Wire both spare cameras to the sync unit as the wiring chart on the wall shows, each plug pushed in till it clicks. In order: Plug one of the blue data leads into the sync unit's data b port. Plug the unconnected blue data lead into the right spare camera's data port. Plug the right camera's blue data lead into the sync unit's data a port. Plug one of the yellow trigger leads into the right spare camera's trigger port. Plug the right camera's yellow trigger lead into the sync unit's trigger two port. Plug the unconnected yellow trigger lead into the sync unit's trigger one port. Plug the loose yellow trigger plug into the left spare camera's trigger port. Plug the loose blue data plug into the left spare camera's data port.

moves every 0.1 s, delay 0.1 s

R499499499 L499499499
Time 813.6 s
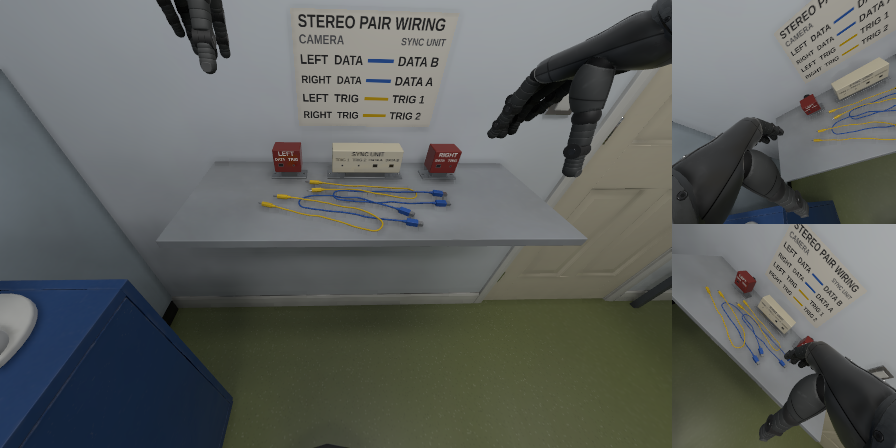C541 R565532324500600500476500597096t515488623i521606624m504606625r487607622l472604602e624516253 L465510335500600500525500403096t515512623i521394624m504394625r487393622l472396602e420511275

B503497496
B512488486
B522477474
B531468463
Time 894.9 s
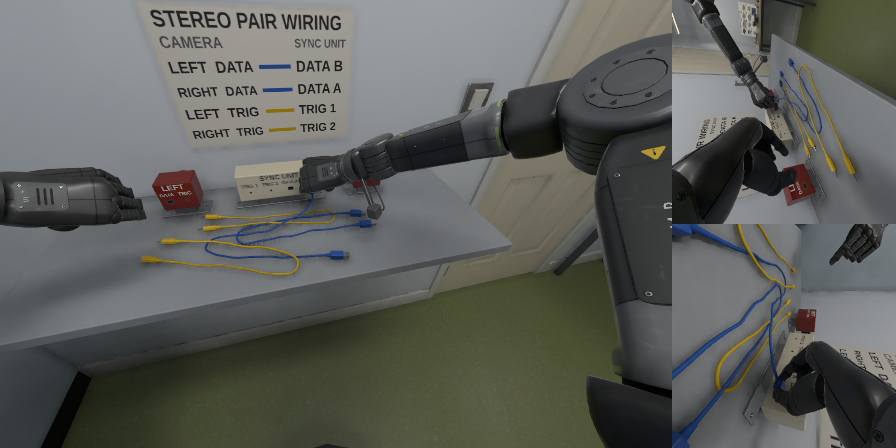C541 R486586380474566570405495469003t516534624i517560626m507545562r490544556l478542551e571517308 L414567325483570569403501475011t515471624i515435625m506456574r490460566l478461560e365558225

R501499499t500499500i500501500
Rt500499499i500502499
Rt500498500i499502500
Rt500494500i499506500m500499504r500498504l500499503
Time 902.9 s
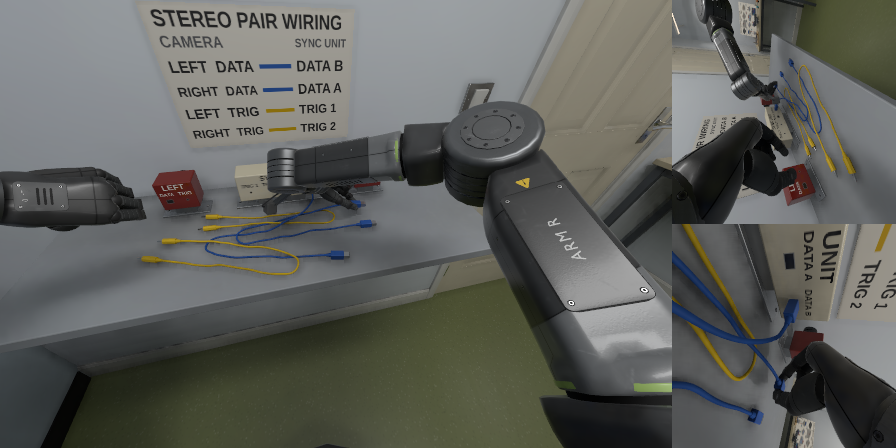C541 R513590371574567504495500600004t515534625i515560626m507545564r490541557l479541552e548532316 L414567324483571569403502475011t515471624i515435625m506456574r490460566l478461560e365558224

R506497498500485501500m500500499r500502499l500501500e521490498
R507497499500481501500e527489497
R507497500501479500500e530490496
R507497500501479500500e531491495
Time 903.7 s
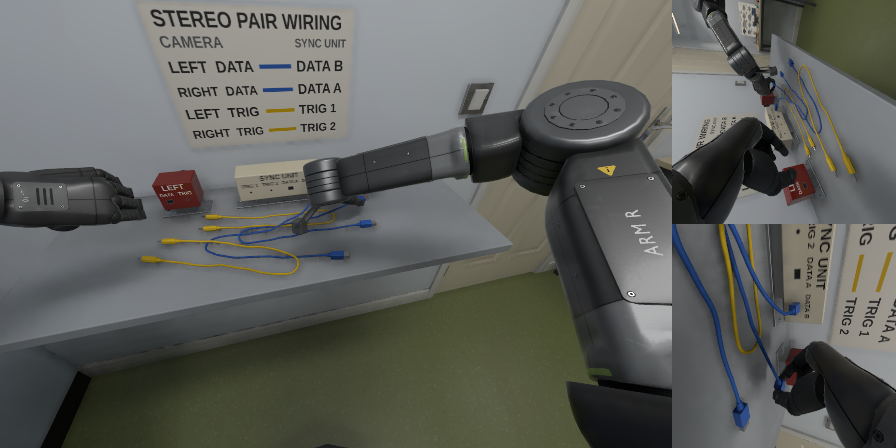C541 R516588373561567542445499583004t515534625i515560626m507545563r490543556l478542551e571526312 L414567324483570569403502475011t515471624i515435625m506456574r490460566l478461560e365558224

R508497501501479500500t502511497i502489497
R508496501501479500500t502510497i502490497
R508496501501479501500e535502487
R509496502500479501500t501510497i502489497e533503486
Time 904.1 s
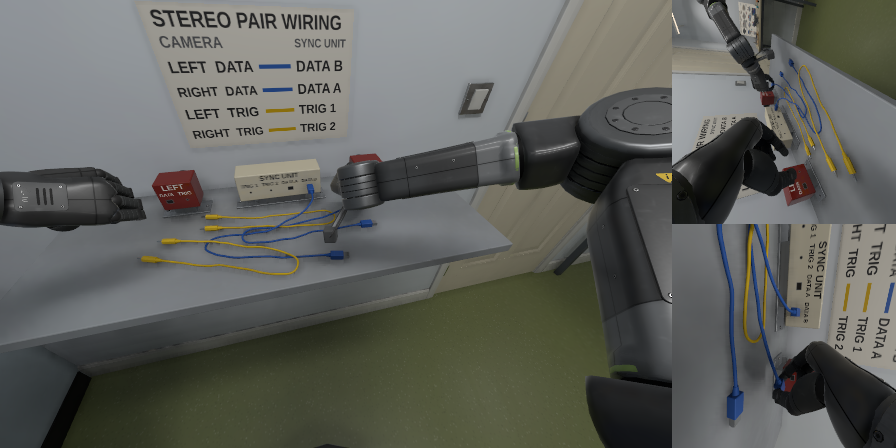C541 R518587374549566557426498567003t516534624i516560626m507545563r490543556l478542551e585527308 L414567324483571569403502475011t515471624i515435625m506456574r490460566l478461560e365558224

R509497501500478500500t500509497i501490497e533504485
R509496501500478500500t500511496i501488496e533509485
R509496501500479501500t501513496i502486495e531514486
R509496502500479501500t501514495i503484494e529512485
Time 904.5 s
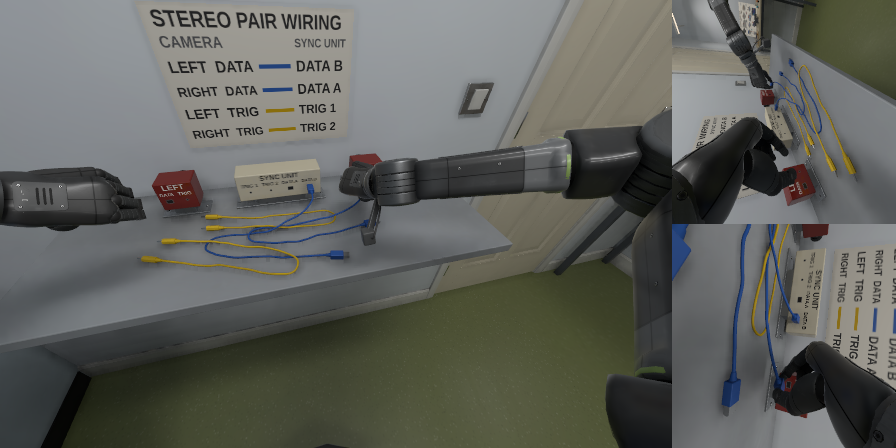C541 R520586375530566568409498542003t515534624i515560626m507545563r490543556l478542551e598530302 L414567325483570569403502475011t515471624i515435625m506456574r490460566l478461560e365558225

R509497503500479501500t501516495i503483494e524510486
R509496503500478500500t501518493i502481493e521510487
R508497502500478500500t502519493i503480493e516506489
R507497502501480500500e510499491
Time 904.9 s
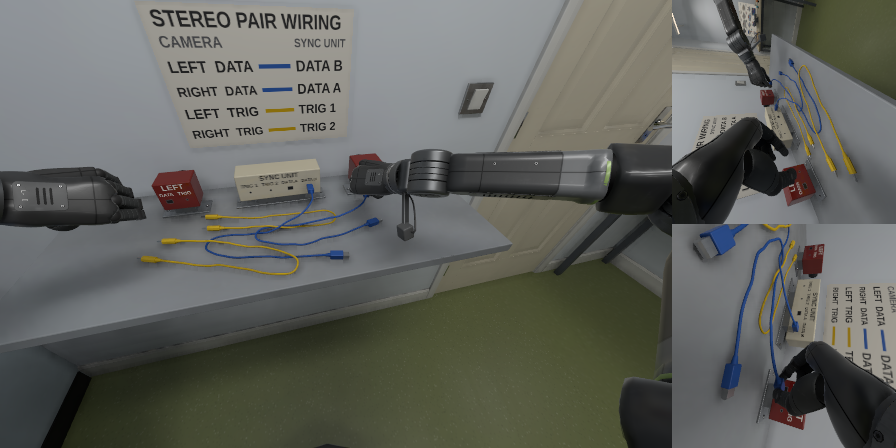C541 R523585377506567574401498511002t515535624i515560626m507545563r490543556l478542551e606533297 L414567324483571569403501475011t515471624i515435625m506456574r490460566l478461560e365558225

R507495502501483501500t501518493e507501494
R506497502501485500500t501515495i502482493l500500499e509515497
R505498503501486500500t500509497i500488496e509525500
R503501506500486500500t500507498i500489497e506529505
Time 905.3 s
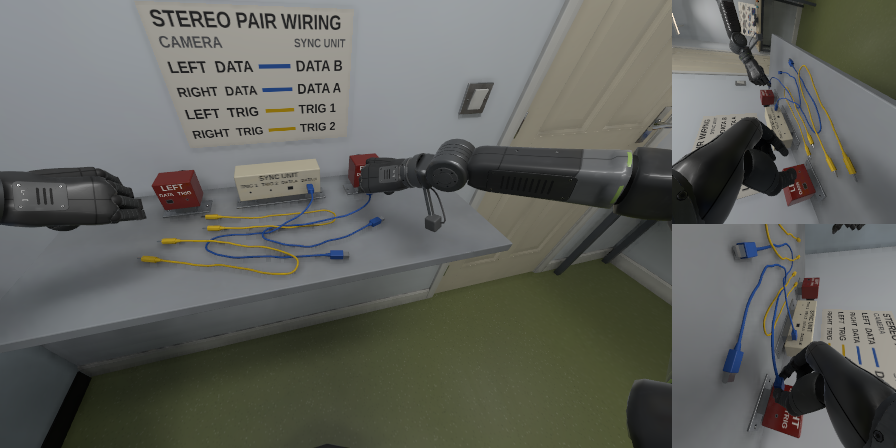C541 R524584378490566575401497490002t515535624i516560626m507545563r490543556l478542551e609538295 L414567325483571569403501475011t515471624i515435625m506456574r490460566l478461560e365558225

R501503509500489500500
R498506512t501508498
R497505511501498500500
R497503508
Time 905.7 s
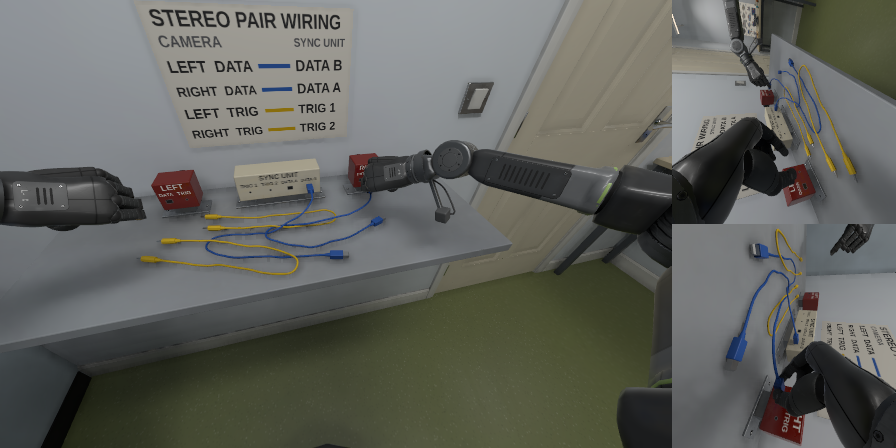C541 R524586382483566573402497480003t515534624i515560627m507544563r490543556l478542550e608544298 L414567324483571569403501475011t515471624i515435625m506456574r490460566l478461560e365558224

R499501504
hold
hold
hold
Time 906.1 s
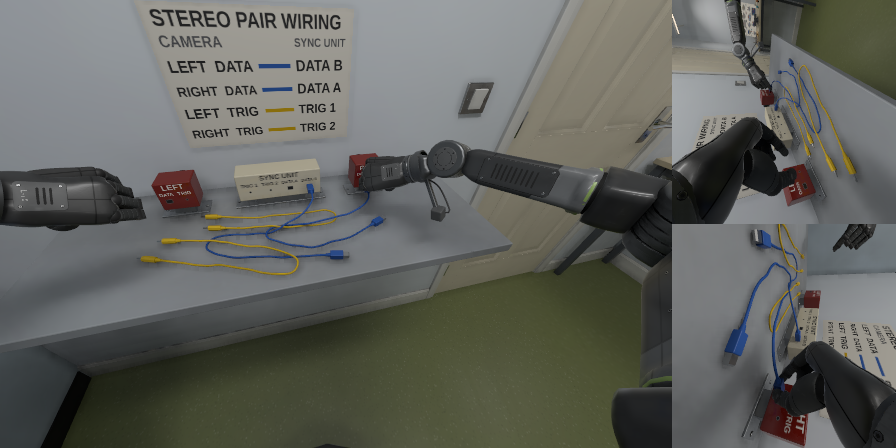C541 R523586384483566574402497480003t515534624i515560627m507544563r490543556l478542550e607545299 L414567324483570569403501475011t515471624i515435625m506456574r490460566l478461560e365558224

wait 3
R500498499
hold
Rt500510497i502490496
hold
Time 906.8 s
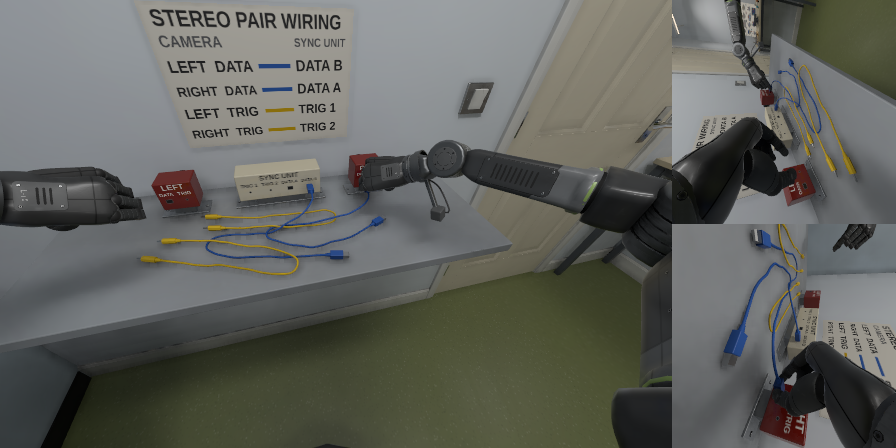C541 R523586384483566574402497480003t515534624i516560626m507545563r490543556l478542550e607545299 L414567324483571569403501475011t515471624i515435625m506456574r490460566l478461560e365558224

hold
hold
hold
hold
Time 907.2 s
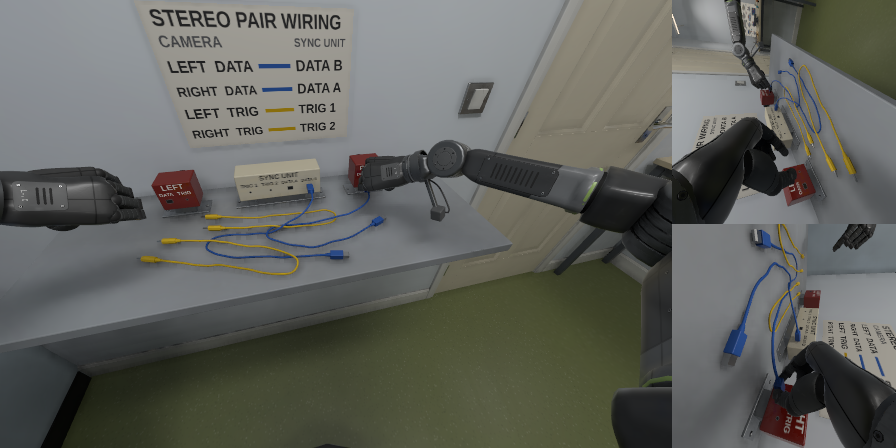C541 R523586384483566574402497480003t515534624i516560626m507545563r490543556l478542550e607545299 L414567324483571569403501475011t515471624i515435625m506456574r490460566l478461560e365558224

hold
hold
hold
hold
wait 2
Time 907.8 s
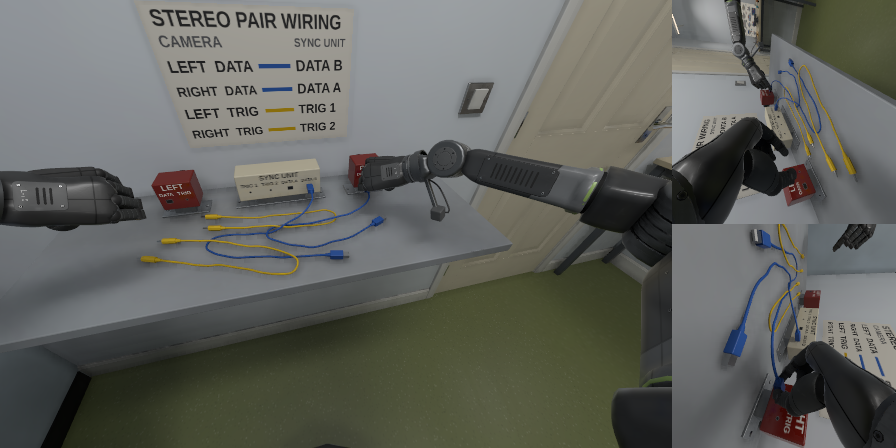C541 R523586384483566574402497480003t515534624i516560626m507545563r490543556l478542550e607545299 L414567324483571569403501475011t515471624i515435625m506456574r490460566l478461560e365558224

hold
hold
hold
hold
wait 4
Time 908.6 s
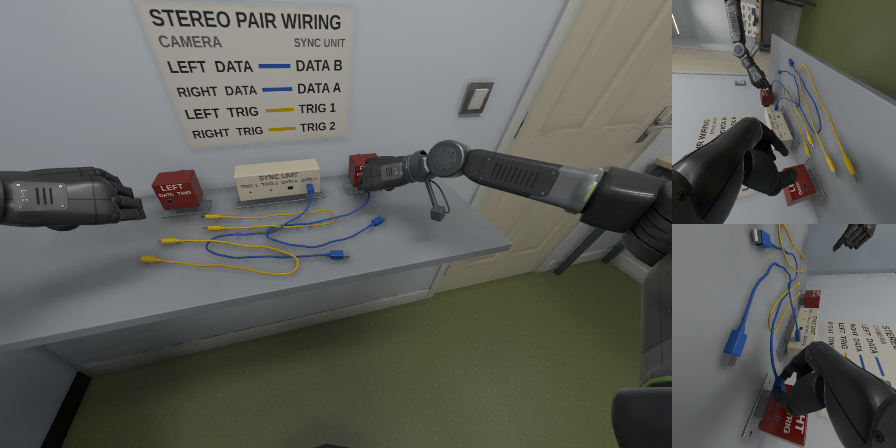C541 R523586384483566574402497480003t515534624i516560626m507545563r490543556l478542550e607545299 L414567324483571569403501475011t515471624i515435625m506456574r490460566l478461560e365558224

hold
hold
hold
hold
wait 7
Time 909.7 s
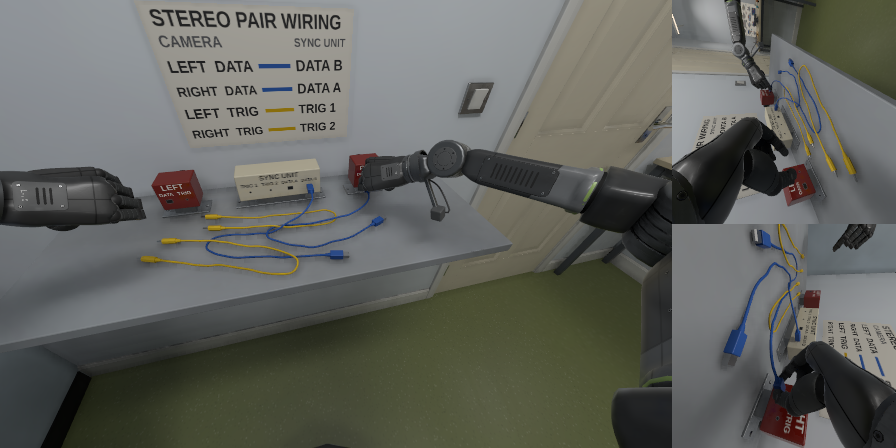C541 R523586384483566574402497480003t515534624i516560626m507545563r490543556l478542550e607545299 L414567324483571569403501475011t515471624i515435625m506456574r490460566l478461560e365558224

hold
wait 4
Ri501491498
hold
hold
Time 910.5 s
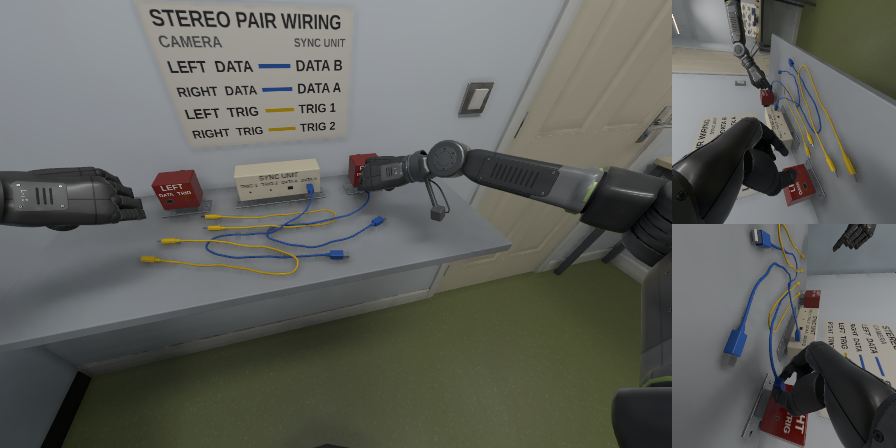C541 R523586384483566574402497480003t515534624i516561626m507545563r490543556l478542550e607545299 L414567324483571569403501475011t515471624i515435625m506456574r490460566l478461560e365558224

R500499500500497500500
R500499502500494501500
R500499504500492501500
R500499504500492502500
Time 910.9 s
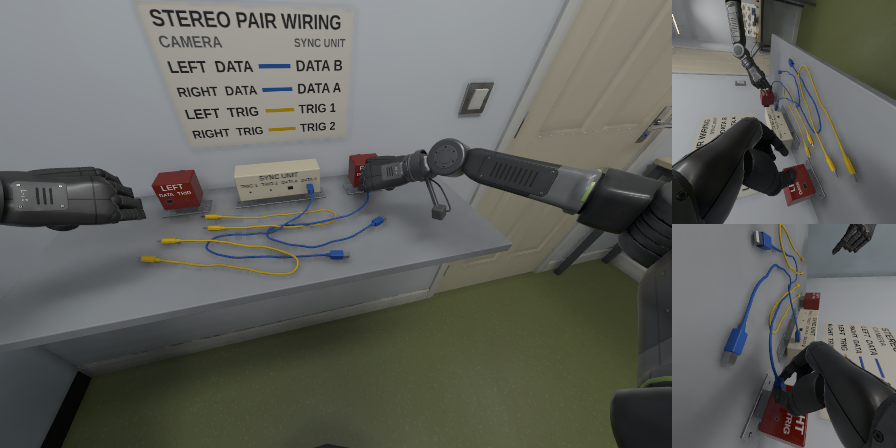C541 R523586385479566572403496475003t515535624i515561626m507544563r490543556l478542550e607548300 L414567324483570569403501475011t515471624i515435625m506456574r490460566l478461560e365558225

hold
R500499500500498501500
hold
hold
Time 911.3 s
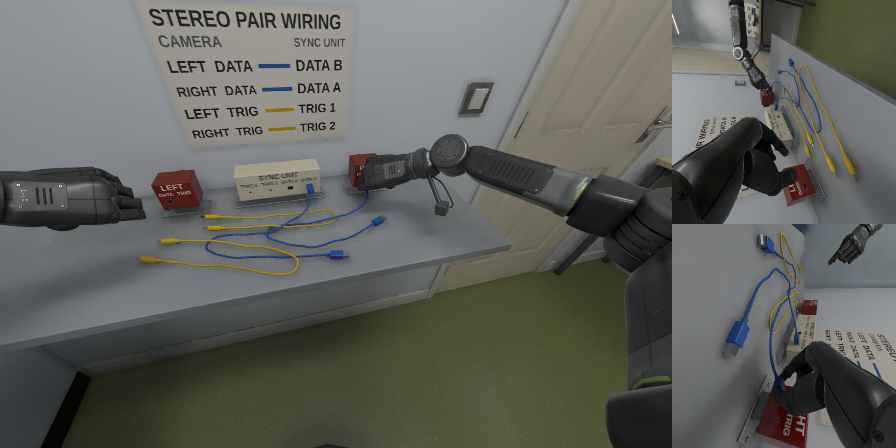C541 R522586385474565571405495469003t515535624i515561626m507544563r490543556l478542550e606550301 L414567324483571569403501475011t515471624i515435625m506456574r490460566l478461560e365558224

hold
hold
hold
hold
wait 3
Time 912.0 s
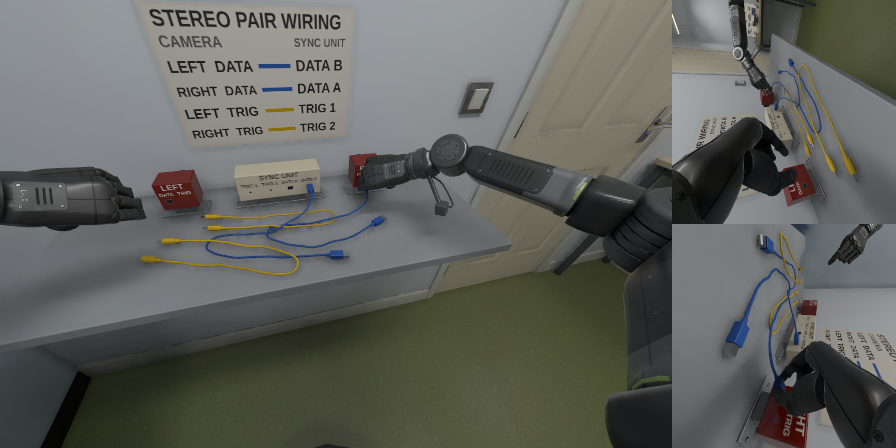C541 R522586385474565571405495470003t515535624i515561626m507544563r490543556l478542550e606550301 L414567324483571569403501475011t515471624i515435625m506456574r490460566l478461560e365558224

hold
hold
hold
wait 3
Ri502489497
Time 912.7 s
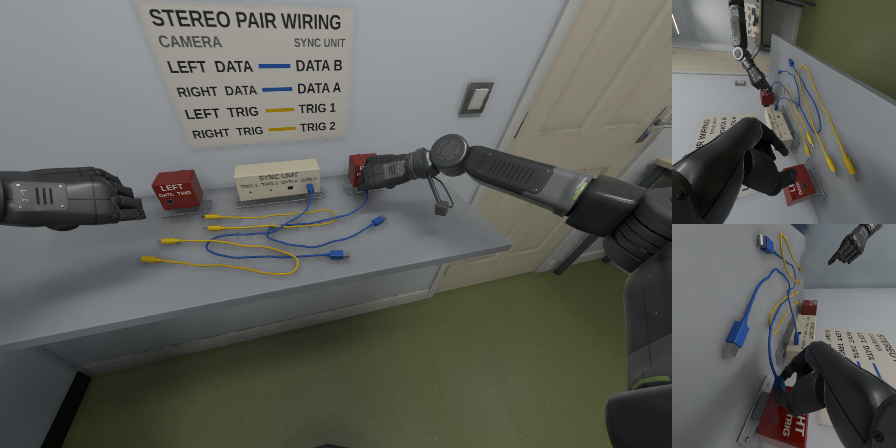C541 R522586385474565571405495470003t515535624i515561626m507544563r490543556l478542550e606550301 L414567324483571569403501475011t515471624i515435625m506456574r490460566l478461560e365558224

hold
hold
hold
hold
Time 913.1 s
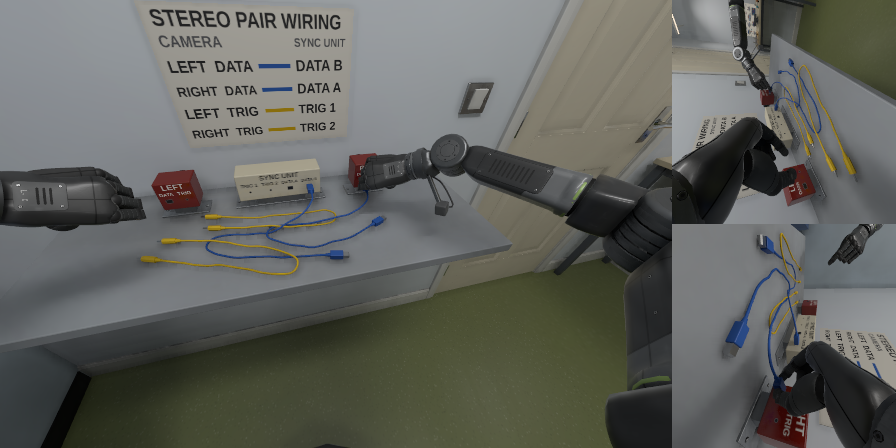C541 R522586385474565571405495470003t515535624i516561627m507544563r490543556l478542550e606550301 L414567324483571569403501475011t515471624i515435625m506456574r490460566l478461560e365558224

hold
hold
hold
hold
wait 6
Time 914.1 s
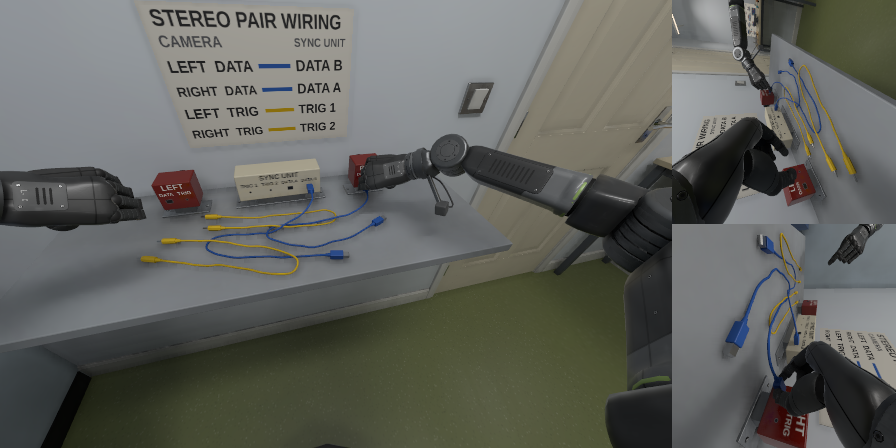C541 R522586385474565571405495470003t515535624i516561627m507544563r490543556l478542550e606550301 L414567324483571569403501475011t515471624i515435625m506456574r490460566l478461560e365558224

hold
hold
hold
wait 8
R501500499499497501500
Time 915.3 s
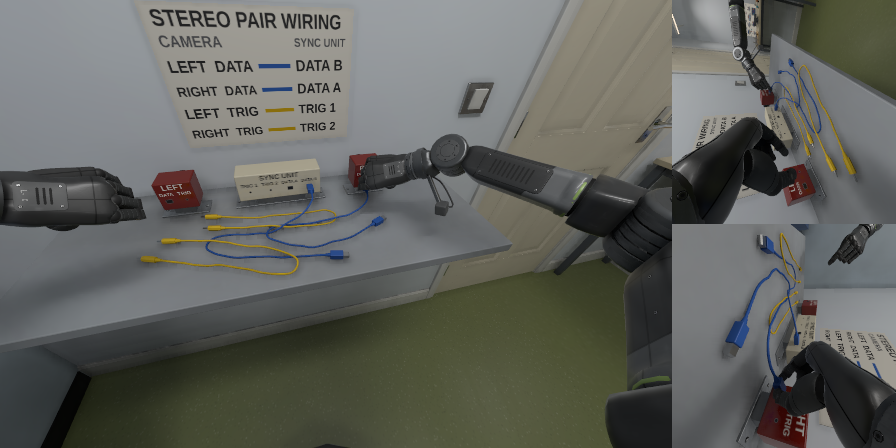C541 R522586385474565571405495470003t515535624i516561627m507544563r490543556l478542550e606550301 L414567324483571569403501475011t515471624i515435625m506456574r490460566l478461560e365558224

R502501499499494502500
R502501499500495502500t502509498
hold
hold
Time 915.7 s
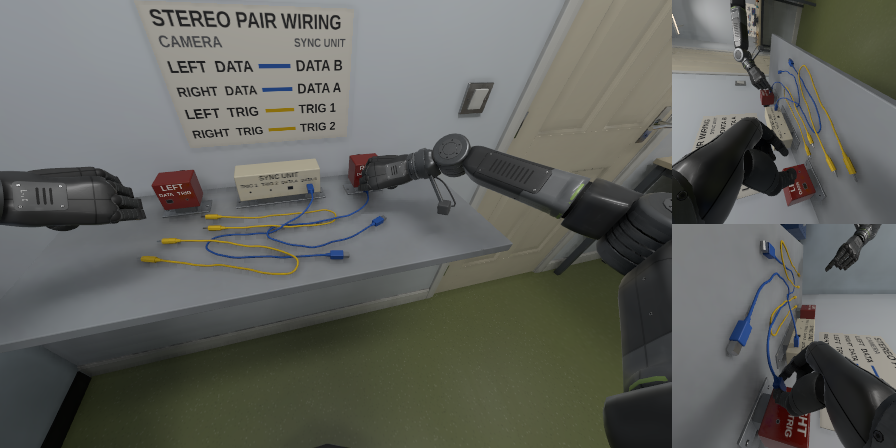C541 R523587385469565569407493464003t515534624i516561627m507544563r490543556l478542550e606552301 L414567324483571569403501475011t515471624i515435625m506456574r490460566l478461560e365558224

hold
hold
R500499500500499500500
R500500501
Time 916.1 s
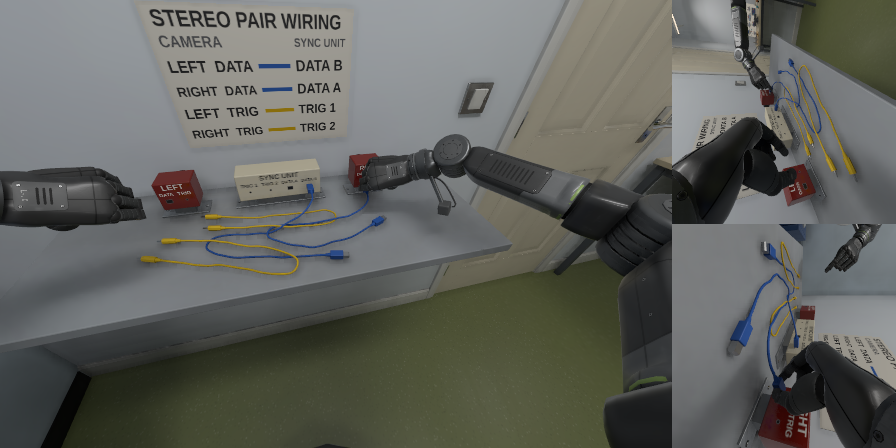C541 R523587385469565569407493464003t516534625i516561627m507544563r490543556l478542550e606552301 L414567324483570569403501475011t515471624i515435625m506456574r490460566l478461560e365558224

R500500502
R500500502
R499499501
R498499501
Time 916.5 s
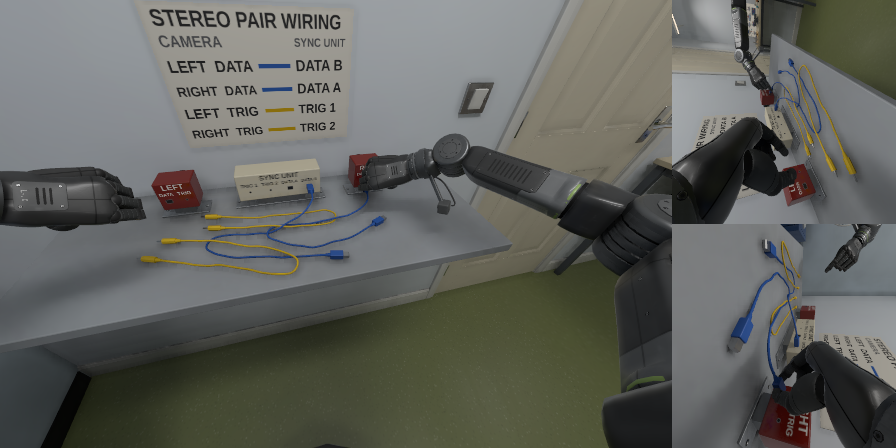C541 R523587386468565569407493464003t516534625i516561627m507544563r490543556l478542550e605553302 L414567324483571569403501475011t515471624i515435625m506456574r490460566l478461560e365558224

R498497503
R499496504t499509497
R500495505t497510496i501487496
R500494505t497512496i502485495
